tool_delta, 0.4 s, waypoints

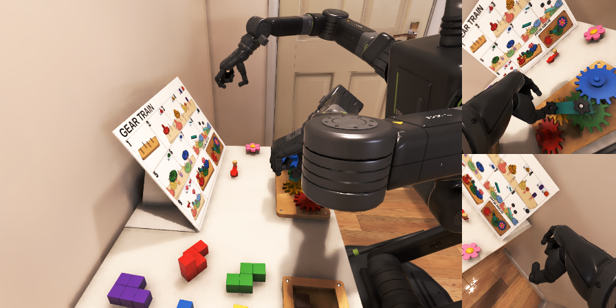R -7 291 980, 0 100 0, -97 0 -24, 29, tips 16 17 107, 16 77 108, 6 44 74, -10 40 66, -21 39 60. L 129 408 593, 1 100 0, 97 0 -23, 18, tips 12 -22 124, 16 -66 124, 6 -44 73, -10 -40 65, -22 -39 58. Base. Camera 1235, -2 50 86, 100 4 0

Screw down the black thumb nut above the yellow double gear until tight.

R499500500500500500500t500500500i500501500m500500500r500500498l500500500 L521490500499500502502t504500501i499495501m500500501r500500501l500500501 B500500500
